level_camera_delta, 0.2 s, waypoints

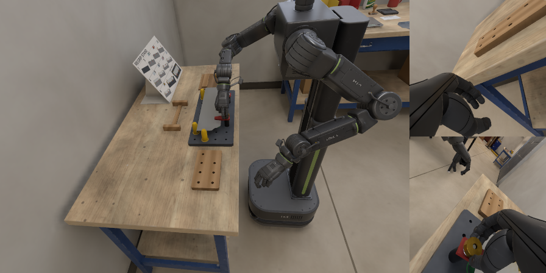R 29 657 848, 0 100 0, -20 0 -98, 18, tips 6 24 103, 21 55 105, 5 55 105, -9 36 47, -18 35 43. L 145 745 508, -15 99 -7, 90 17 39, 22, tips 13 -22 104, 20 -57 105, 5 -57 105, -8 -34 55, -18 -33 50. Base. Camera 1593, -8 68 73, 99 11 0

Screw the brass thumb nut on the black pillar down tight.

R501500500500524500485t519528487i497487495m500488495r500500500l501498501 L501499500500500500501t500500500i500501500m500500500r500500500l500500499 B500501500
